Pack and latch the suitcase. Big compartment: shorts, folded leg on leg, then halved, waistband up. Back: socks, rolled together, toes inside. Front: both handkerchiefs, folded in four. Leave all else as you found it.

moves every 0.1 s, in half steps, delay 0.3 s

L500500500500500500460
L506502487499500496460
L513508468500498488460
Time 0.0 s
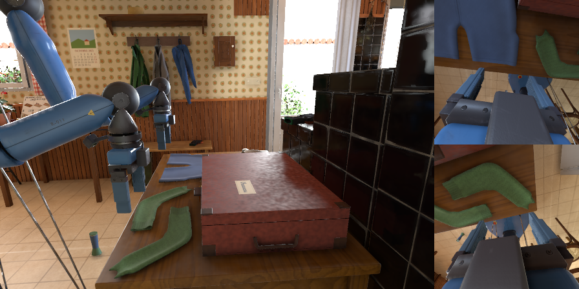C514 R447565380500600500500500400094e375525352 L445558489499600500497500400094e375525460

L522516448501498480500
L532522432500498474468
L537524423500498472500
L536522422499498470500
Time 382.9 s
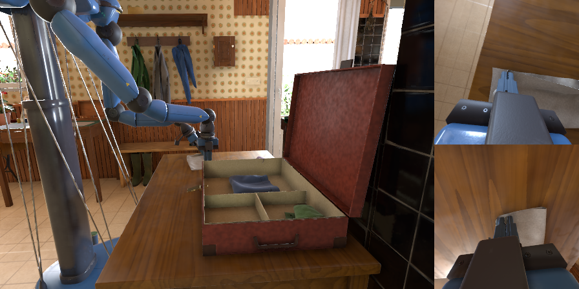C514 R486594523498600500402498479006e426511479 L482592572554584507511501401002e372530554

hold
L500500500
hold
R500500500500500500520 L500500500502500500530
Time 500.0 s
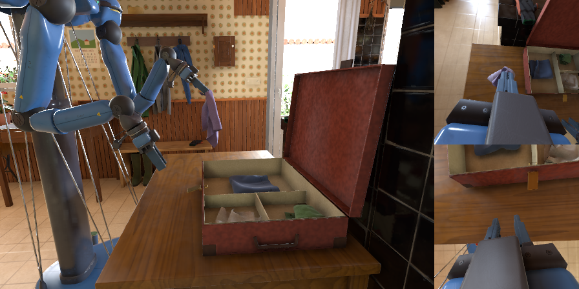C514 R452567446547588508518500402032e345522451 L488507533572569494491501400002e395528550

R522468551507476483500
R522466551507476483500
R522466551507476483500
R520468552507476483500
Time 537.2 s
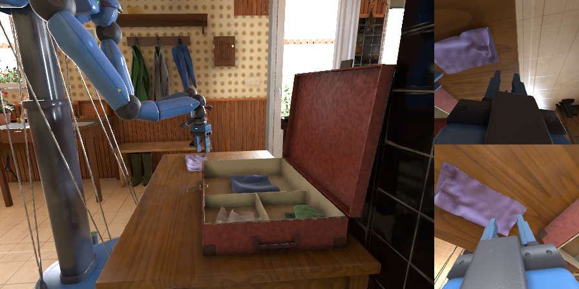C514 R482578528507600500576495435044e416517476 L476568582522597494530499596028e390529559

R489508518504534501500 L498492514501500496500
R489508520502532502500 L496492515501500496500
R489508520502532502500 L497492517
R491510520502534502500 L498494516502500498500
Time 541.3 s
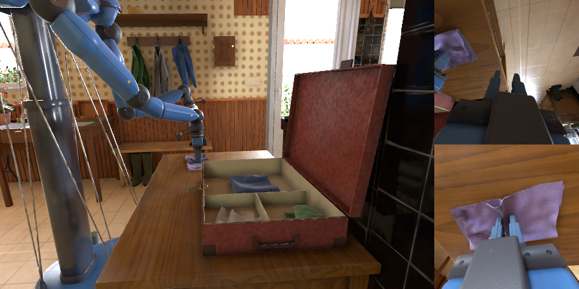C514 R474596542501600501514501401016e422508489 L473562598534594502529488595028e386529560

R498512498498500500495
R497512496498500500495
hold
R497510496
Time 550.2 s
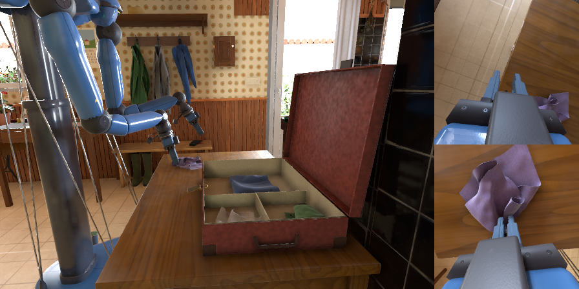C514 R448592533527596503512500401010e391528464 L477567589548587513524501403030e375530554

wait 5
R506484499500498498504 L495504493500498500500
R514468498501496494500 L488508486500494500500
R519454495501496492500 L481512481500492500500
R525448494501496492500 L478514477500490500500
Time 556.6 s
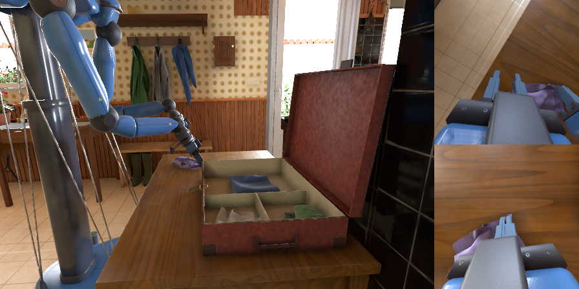C514 R482594527549586512524500403002e399526465 L464574575545587521540501408030e358528552

R514476476508504501500 L510514472494492499495
R514476476509504503500 L510514470495492497500
R514478476509504503500 L509516468495492497500
R515482477508504501500 L509520466495494497505
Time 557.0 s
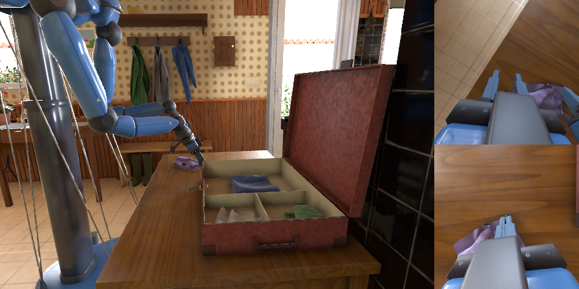C514 R483591524548587513523503403002e398527462 L465576572545587521543499410033e359528553

R513486478508504501500 L509522466495494497500
R511488480508504501500 L507522467496494499500
R509488482506504501500 L507520467496494499500
R508492485504502501500 L506516473496496499500
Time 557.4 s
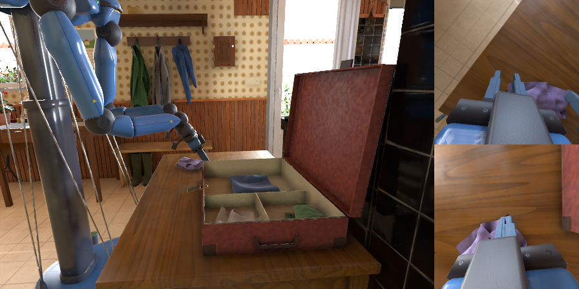C514 R487587519547586518520509402002e397528459 L467580565546587520548495413028e360528555

R506494489504502499500 L505510483496498499500
L501506492498498498500
hold
hold
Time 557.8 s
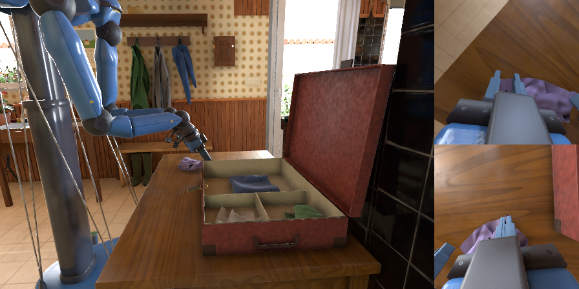C514 R489584515547586521517514403002e396528457 L469584558546587520552492415028e362529556

L500500500
hold
hold
L501504496502498502500
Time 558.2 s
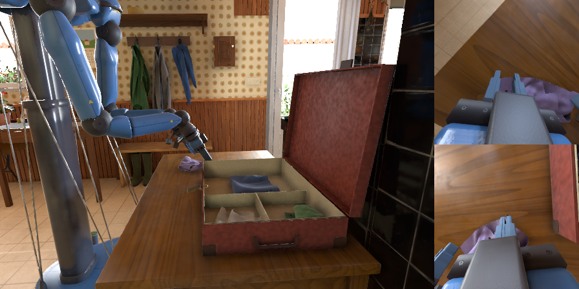C514 R489584514547585522517515403002e396528457 L469585557546586519553491416028e363529556

L503508493504494501500
L505514491505490503500
L504518489505488505500
L500518490505490503500
L496518490505492503500
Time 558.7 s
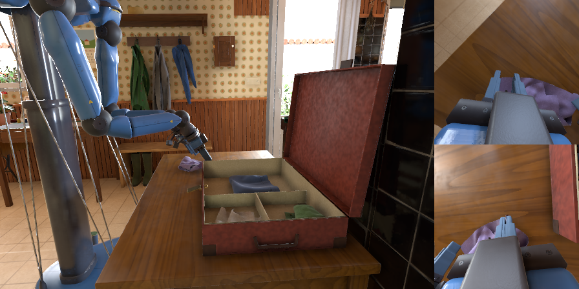C514 R489584514547585522517515403002e396528457 L470587556545587523555493417028e364529556

L497514492505494503500
L497510494502496502500
L497506496
hold
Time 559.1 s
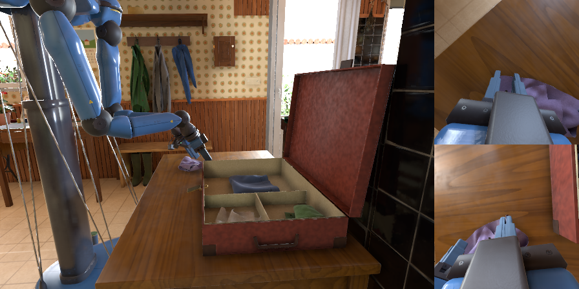C514 R489584514547585522517515403002e396528457 L470591554540587529561498421028e368529556

hold
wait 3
L500502500
hold
hold
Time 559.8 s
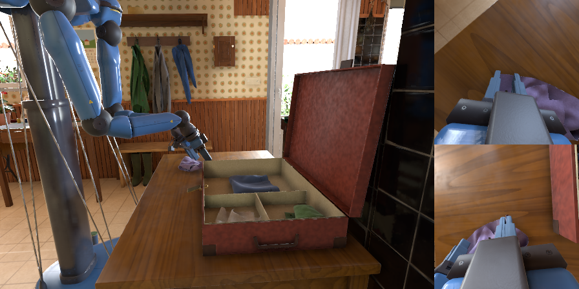C514 R489584514547585522517515403002e396528457 L469592553540587530562498422028e369529556

L500502500
hold
hold
hold
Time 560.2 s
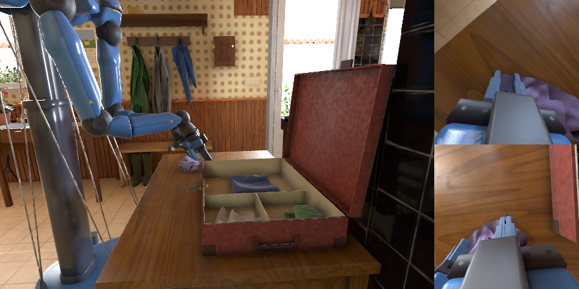C514 R489584514547585522517515403002e396528457 L470592553540587530562498422028e370529556

hold
hold
L498502500
hold
L500502500
L500502500
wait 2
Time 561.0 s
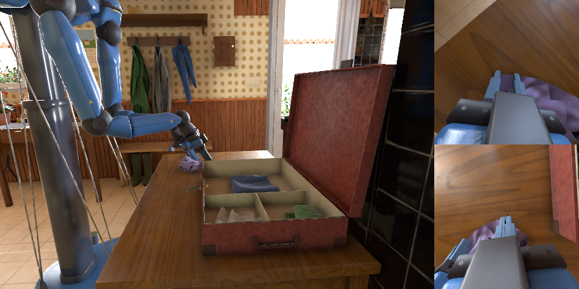C514 R489584514547585522517515403002e396528457 L469593553540587530562498422028e369529556

L500502500500500500472
hold
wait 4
L500500500
hold
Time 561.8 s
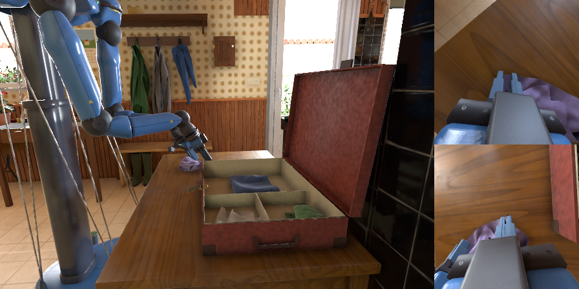C514 R489584514547585522517515403002e396528457 L469593553540587530563498422010e370529556

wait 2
L505496503500502500500
L509488507498506500500
L514482510498508498500
L516480512498508498500
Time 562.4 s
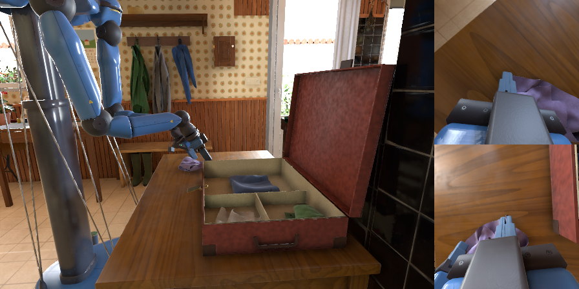C514 R489584514547585522517515403002e396528457 L469593553540587530562498422000e370529556

L516478510496510499500
L516476510495510497500
L511482508498508498500
L507488507500506498500
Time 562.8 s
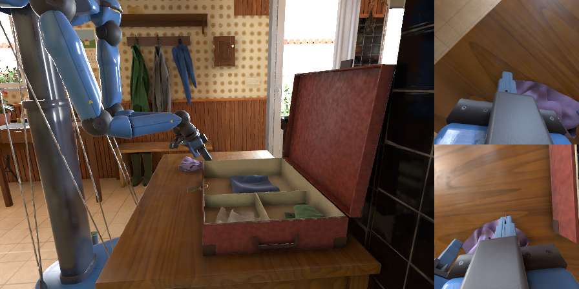C514 R489584514547585522517515403002e396528457 L472589556542587526557497418000e370529556

hold
L500498500500500500500
hold
hold
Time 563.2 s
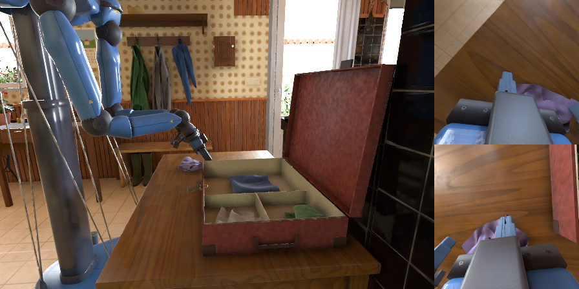C514 R489584514547585522517515403002e396528457 L475586557545587522553494415000e369529555

L498502498500500500531
L497504494502498502500
L495506491
L495506491504498501500
L495506491505496503500
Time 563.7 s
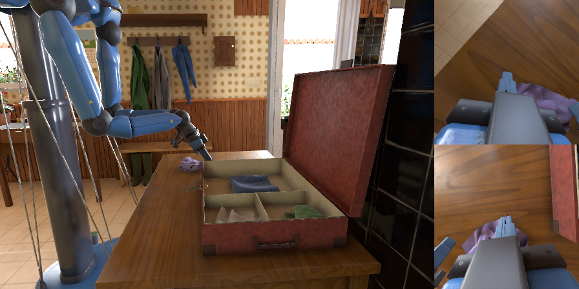C514 R489584514547585522517515403002e396528457 L474586557544587522553494415000e369529555

L496506488503496504500
L496508488502498502500
L495510491502500502500
L493510493502500502500
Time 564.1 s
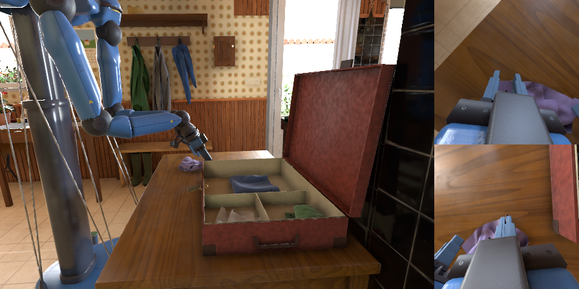C514 R489584514547585522517515403002e396528457 L473587555542587526555498417031e370529556

L495510493
L495512493
L495512493502500502500
L495508495
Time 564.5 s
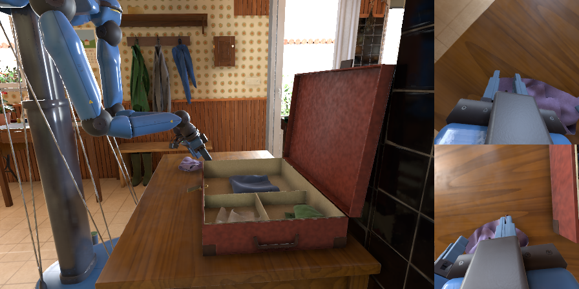C514 R489584514547585522517515403002e396528457 L472590553541587527556500417031e371530556

L497504496
hold
hold
hold
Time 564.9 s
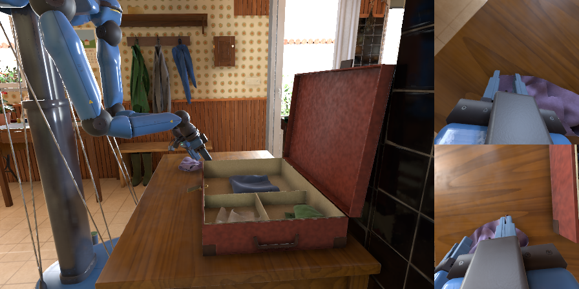C514 R489584514547585522517515403002e396528457 L471592551540587528556501417031e371530556

L500502500
hold
L500502500
L498502500
L498504500
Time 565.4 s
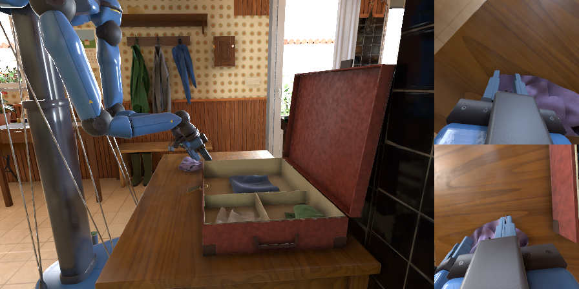C514 R489584514547585522517515403002e396528457 L471592551540587528556501417031e371530556

L500504500
hold
hold
hold
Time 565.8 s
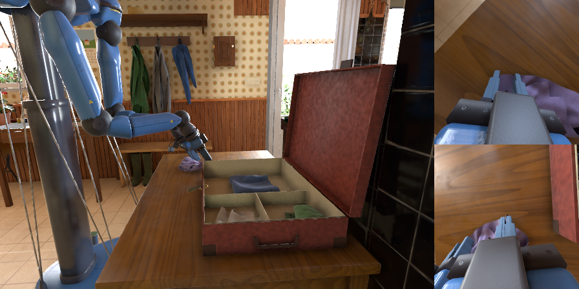C514 R489584514547585522517515403002e396528457 L471593551540587528556501417031e371530556

L500502500
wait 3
L500504500
hold
hold
L500502500500500500490
L500502500500500500490
L500504500500500500490
L500502500500500500490
L500502500500500502490
L500502502500500502490
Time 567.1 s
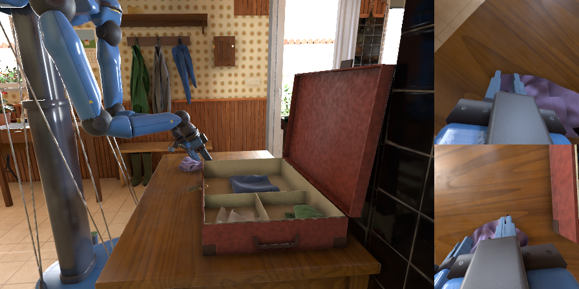C514 R489584514547585522517515403002e396528457 L471593551540587528556501417021e371530556

L498502502500500500493
L498504500500500500494
hold
L500502500
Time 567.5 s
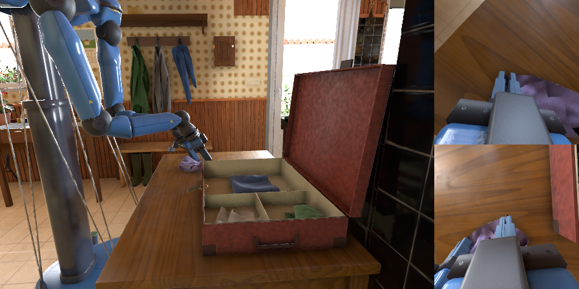C514 R489584514547585522517515403002e396528457 L471593551540587528556502417006e371530556

hold
hold
hold
hold
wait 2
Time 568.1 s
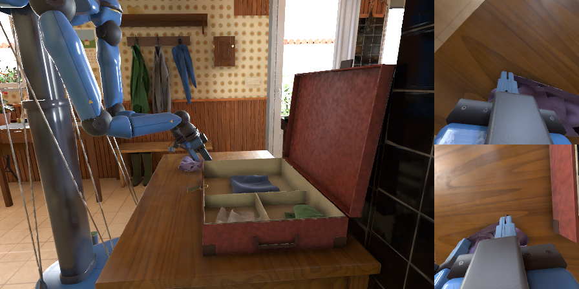C514 R489584514547585522517515403002e396528457 L471593551540587528555502417003e371530556

hold
L500504502
hold
hold
L498502500
hold
hold
L500504502
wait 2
L500502502
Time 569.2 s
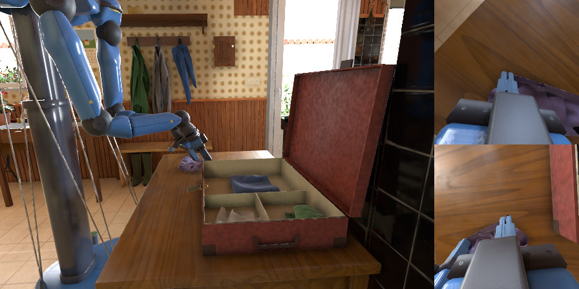C514 R489584514547585522517515403002e396528457 L471593551540587528555501417003e371530556

hold
hold
hold
L498504500
hold
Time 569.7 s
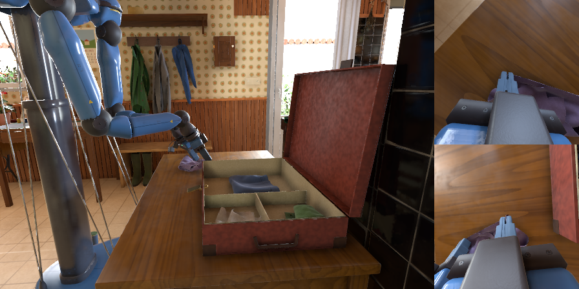C514 R489584514547585522517515403002e396528457 L471593551540587528555501417003e371530556

hold
L498502502
hold
hold
L500504500
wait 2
L498502502
hold
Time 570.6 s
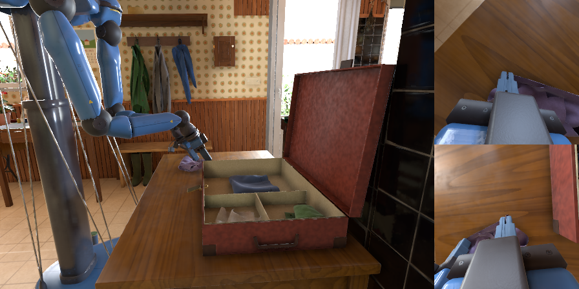C514 R489584514547585522517515403002e396528457 L471593551540587528555502417003e371530556

L500502500
hold
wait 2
L500504502
hold
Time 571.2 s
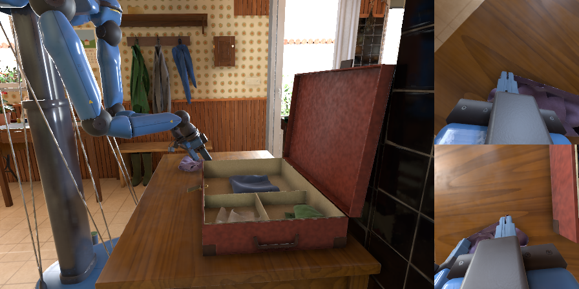C514 R489584514547585522517515403002e396528457 L471593551540587528555502417003e371530556

hold
L498502500
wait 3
R502490500 L505488507498504498500
R505482503500502500500 L512472512495508497500
R507474505500504500500 L519458515495512495500
R509468507500504498500 L523450519495516495500
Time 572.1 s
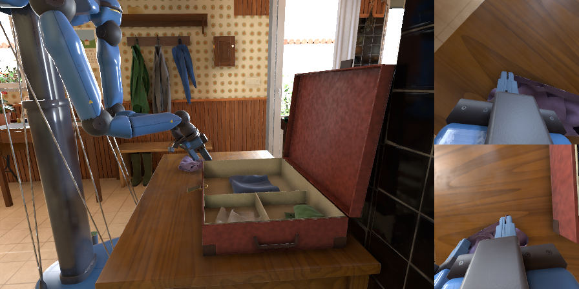C514 R489584514547585522517515403002e396528457 L471593551540587528555501417003e371530556

R507464507500504498500 L523446519495518495500
R507462505499504496500 L523444517495518495500
R507458505499506496500 L524442514497518494500
R507454505499506496500 L526440512497518494500
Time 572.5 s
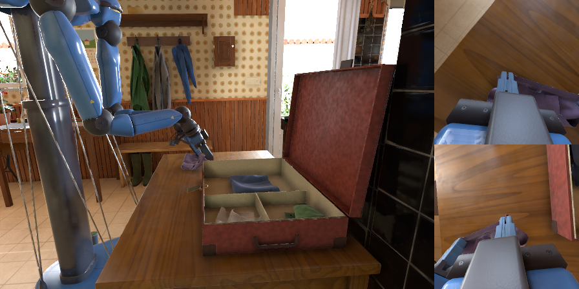C514 R491579515548585521515515402002e397528458 L475585554545587521548496412003e369529556

R507452505499504496500 L526442510497518494500
R507452505499504496500 L526442510497518494500
R505452505499506496500 L524442510499518494500
R505450505499506496500 L522442509499518494500
